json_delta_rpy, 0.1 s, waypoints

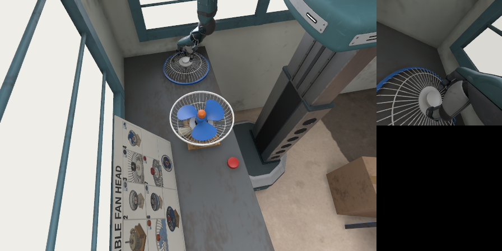R 413 -320 74, 0 0 -100, 72 -69 0, 32, tips 14 14 124, 15 79 125, 6 44 74. Camera 520 510 779, -6 -50 -86, -98 17 -3

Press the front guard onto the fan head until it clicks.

{"arm": {"position": {"x": 0.0, "y": -1.0, "z": -13.7}, "rotation": {"roll": 0.2, "pitch": -0.2, "yaw": 0.1}, "thumb": {"thumb_x": 0.0, "thumb_y": -0.3, "thumb_z": 0.0}, "index": {"index_x": -0.1, "index_y": 0.2, "index_z": 0.0}, "middle": {"middle_x": 0.0, "middle_y": 0.0, "middle_z": 0.1}}}
